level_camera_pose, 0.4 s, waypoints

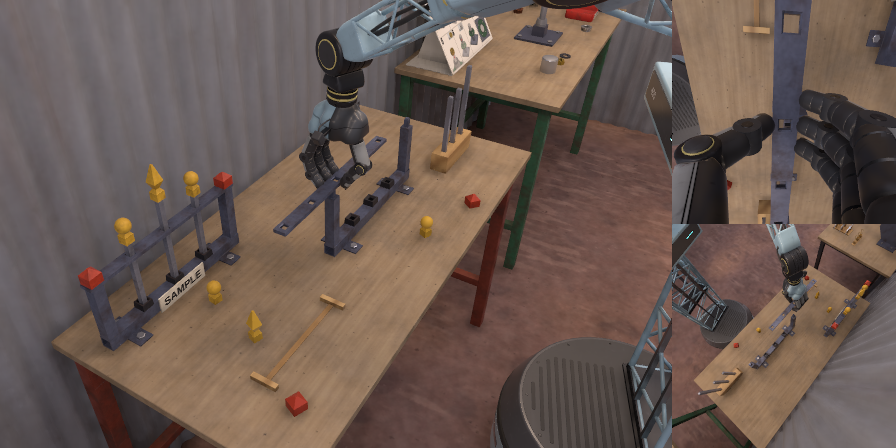R 3 708 1074, -5 100 1, -86 -5 51, 22, tips 0 -22 174, 30 23 177, 0 23 178, -30 23 177. Base. Camera 964, 0 61 79, 100 0 0
R501677519495600501414495551022t500500500i500500500m500500500r500500500 B500500500

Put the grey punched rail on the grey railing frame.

R512678554495600502415495552007t500520492i500488496m500487495r500489496
